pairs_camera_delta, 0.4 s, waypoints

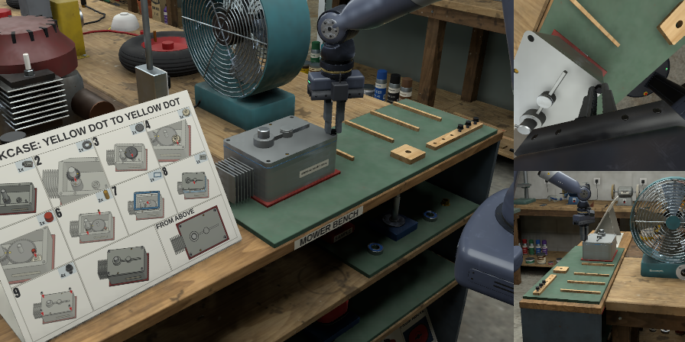R 166 -96 1279, 1 88 48, 99 -7 10, 12. Base. Camera 653, 0 -88 -48

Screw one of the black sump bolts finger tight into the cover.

position x=+0 y=-1 z=+0 rotation rx=+0.0 ry=+12.4 rz=+6.6 grip=-4 | base forward=+0 left=+0 turn_left=+0.0
